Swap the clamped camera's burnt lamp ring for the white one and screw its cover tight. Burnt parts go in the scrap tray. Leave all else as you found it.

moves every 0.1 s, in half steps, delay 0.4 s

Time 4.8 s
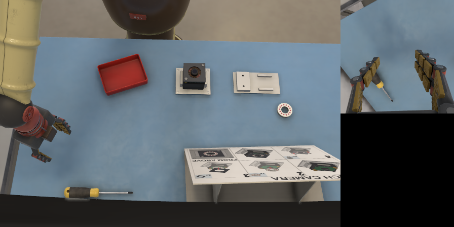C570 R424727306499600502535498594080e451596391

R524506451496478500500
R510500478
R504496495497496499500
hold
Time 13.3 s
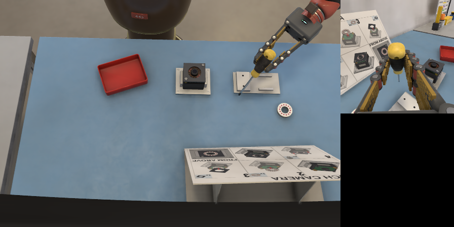C570 R575710366424526440438500578030e565608438

R478508510506542478500
R481516507504528486500
R487514505500514493500
hold
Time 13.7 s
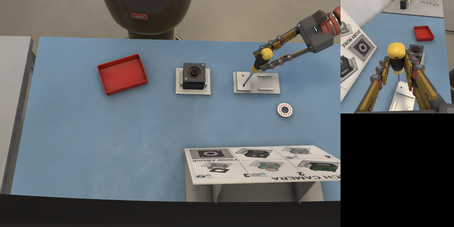C570 R573707366416548477473499596030e561605429

hold
R498496504500500500500
hold
R498500501
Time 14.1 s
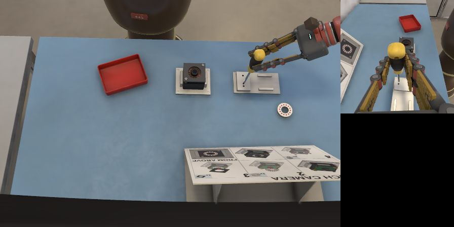C570 R570710367418556493490499600030e558605423

R500504500
R501506502
R501508502
R501508502
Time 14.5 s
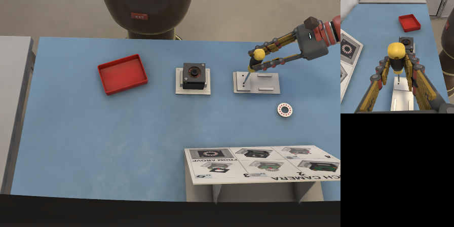C570 R570710367418556493491499600030e557605423

R499508503
R498508504
R498508504
R498508504
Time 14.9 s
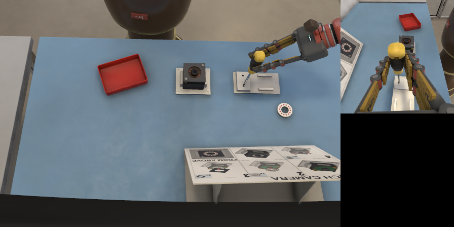C570 R571712367418556493491499600030e558606422

R498510504
R497514502
R498496501500500500500
R497494502
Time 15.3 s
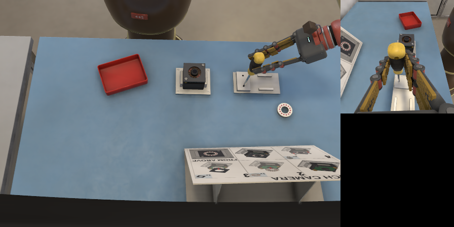C570 R571714367418556492491500600030e559608422

hold
hold
hold
hold
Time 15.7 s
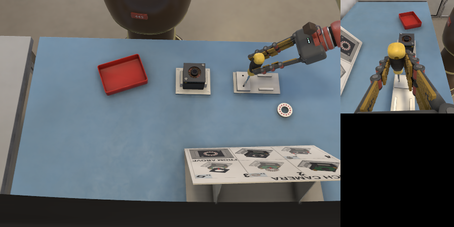C570 R571715367417556492491500600030e559609422

R498496504500500500500
hold
hold
hold
hold
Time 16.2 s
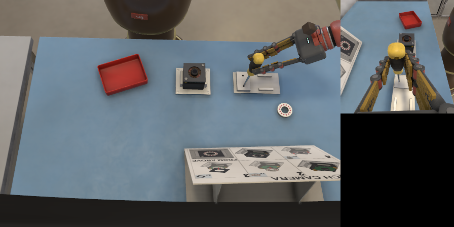C570 R571715367418556492491500600030e559608422

R497496502500500500525
hold
hold
hold
R499496503
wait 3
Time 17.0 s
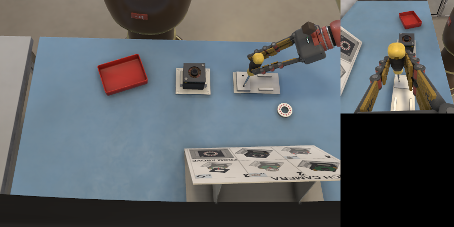C570 R571715367418557492491500600034e559608422

R497496502501500495500
R497496502504500486500
R494496501504500475500
R494496501504500460500
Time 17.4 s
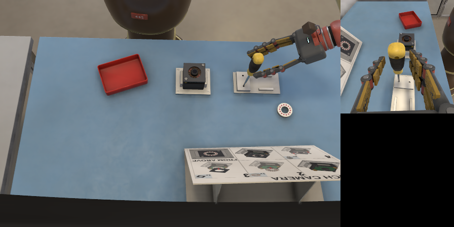C570 R571715367418556492491500600055e559608422

R492496502506500448500
R493496504507500440500
R493498504507500438500
R497498502507500438500
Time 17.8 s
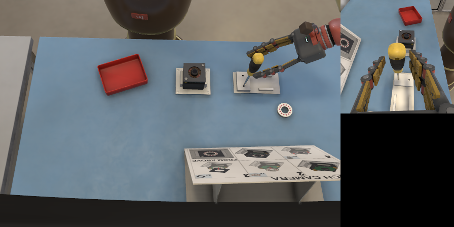C570 R571715366423563493490499600055e556604422

R497498502508502439500
R497498502508502442500
R497498502507500452500
R496496500504500463500
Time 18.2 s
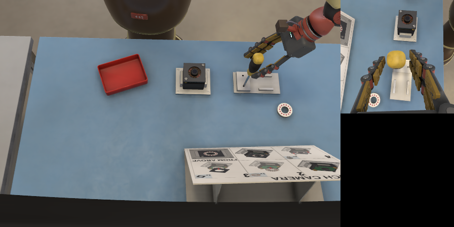C570 R569715367452588496490499599055e540586425

R498496501503500477500
hold
hold
R498498504500500500500
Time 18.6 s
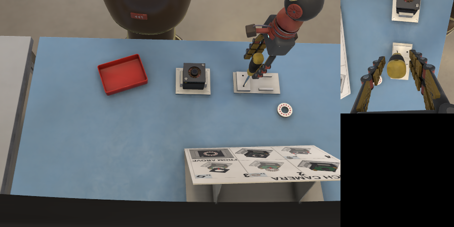C570 R569715367489599500490499599055e524576428

hold
R495496503500500500460
R497494502500500500460
R498496501500500500460
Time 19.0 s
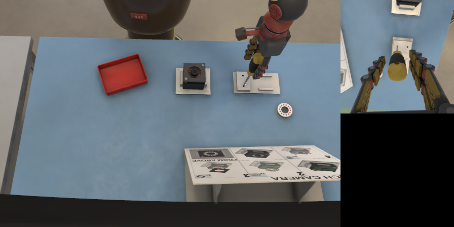C570 R569715366499600501490499599055e520574428

R499496503
R499498503500500500460
R498496504500500500460
R498496504500500500465
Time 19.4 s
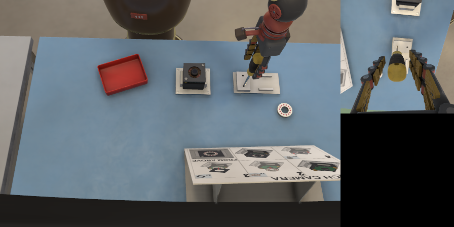C570 R569715367499600501490499599055e520574428

hold
hold
hold
hold
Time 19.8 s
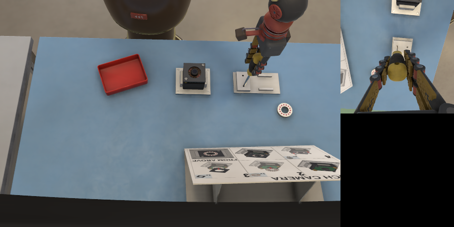C570 R569715366499600501490499599031e520574428

hold
hold
hold
hold
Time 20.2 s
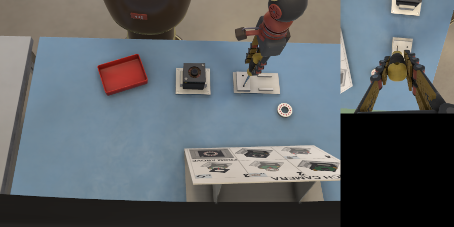C570 R569715367499600501490499599030e520574428

hold
hold
R498494504
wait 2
R498474504500500500500
R493452504500506500500
R485436506500534500500
R474446511500566500500
R468466512500590500500
R465478511502602499500
R463482512502606499500
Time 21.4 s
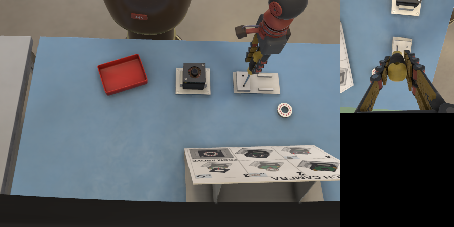C570 R569711367499600500491500600030e519572430

R461482513501608502500
R460482514501608502500
R462482515500608500500
R461482513500608500500
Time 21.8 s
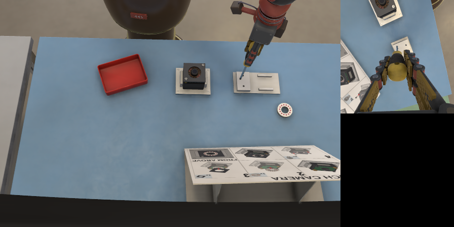C570 R562704368500600501545499589030e513567435

R461482513501608502500
R460482514501606502500
R462482515500606500500
R462482515500608500500
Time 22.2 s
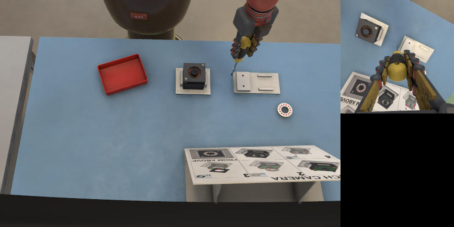C570 R554701370501600501594499534030e509564438

R461482516500608500500
R461482513501608502500
R461484513499608503500
R461484513501608502500
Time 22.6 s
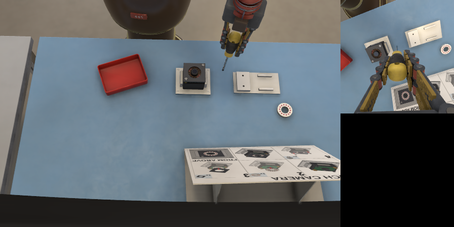C570 R545698373501600501592499462030e504561442

R462484515500606500500
R464484514500600500500
R466490513498590501500
R476504510498564501500
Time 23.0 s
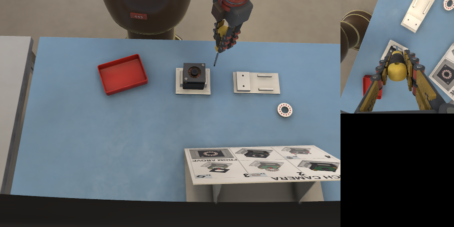C570 R538695377501600500541500409030e500558446

R485516506500538500500
R493512504501516502500
R498502501
hold
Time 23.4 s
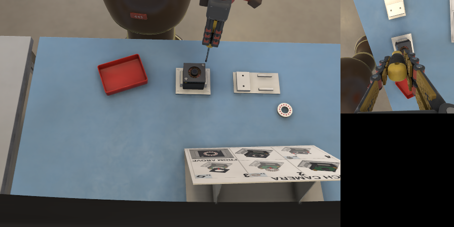C570 R531693381501600499473499404030e496556451

R498496504499500498500
hold
hold
R502502499
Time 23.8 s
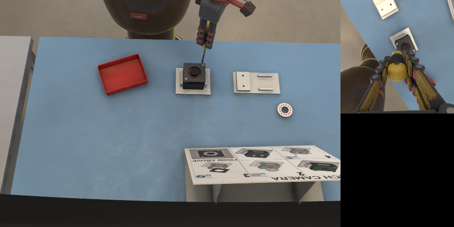C570 R530696381500600499457499410030e496557450

R504506500
R504506500
R501504502
R498506504
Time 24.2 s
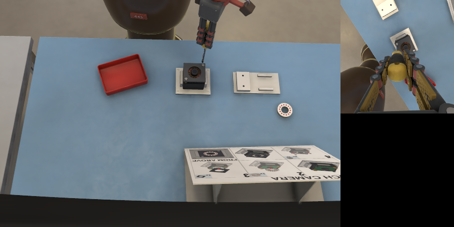C570 R530696381500600499457499410030e495557450

R496510505500492500500
R498506504500452500500
R499500503500406500500
R498500504500378500500
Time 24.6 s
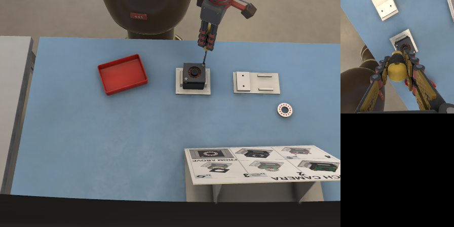C570 R531697381500600499457499410030e497558449

R498498504500370500500
R498498504500370500500
R498498504500370500500
R498498504500372500500
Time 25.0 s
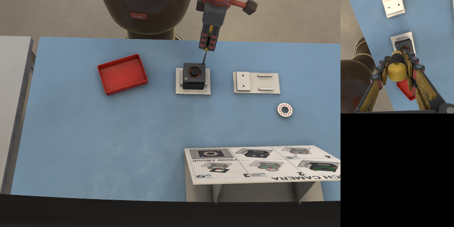C570 R530699381500600499487499401030e497558448

R498498504500372500500
R497498502500372500500
R497498502500370500500
R497498502501370502500
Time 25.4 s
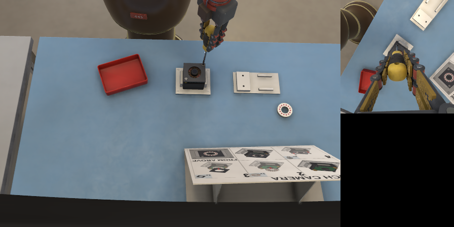C570 R530699379501600500569499428030e497558448

R498498504498372501500
R498496504498372501500
R497496502498372501500
R498496501499370503500
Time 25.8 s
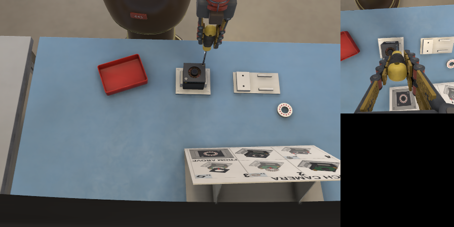C570 R531699378502600501600498509030e497558448

R498496501499370503500e504506495
R497496502498370501500
R496496500500372500500
R497496502498372501500
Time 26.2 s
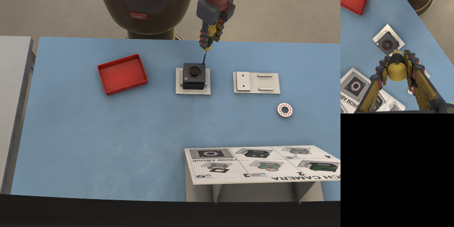C570 R532699378501600501556499583030e497558448

R498496501499372503500
R498496501498372501500
R498494501498380501500
R497486502498420501500
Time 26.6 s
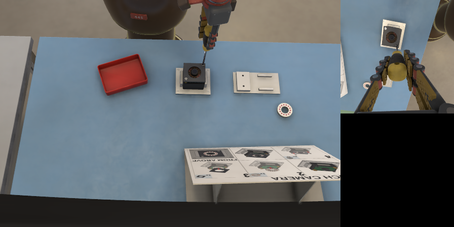C570 R533699379500600501470499595030e496558448

R498478504498474501500
R498480504498544501500
R498490504500596500500
R499496503500622500500
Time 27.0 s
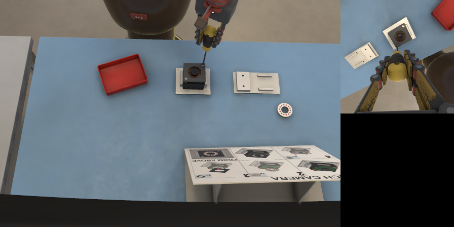C570 R533699380499600500408499538030e497558448

R498498501499628498500
R499496503499628498500
R498496504500628500500
R498496504500628500500
